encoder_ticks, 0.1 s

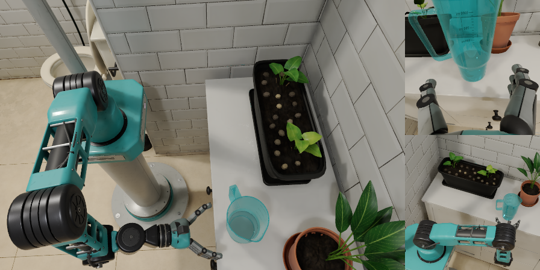R joints 81 68 116 -73 -4 -2, 371 -355 73, 95 10 -30, 10 -99 0, 106, tips 0 -71 117, 19 69 119, 0 69 119, -19 69 119. Camera 361 -487 861, -1 49 -87, 100 -4 -3
2968,2817,3371,1218,2000,2020,106,0,-71,117,19,69,119,0,69,119,-19,69,119

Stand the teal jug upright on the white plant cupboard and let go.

3013,2735,3417,1241,2059,2040,106,0,-71,117,19,69,119,0,69,119,-19,69,119
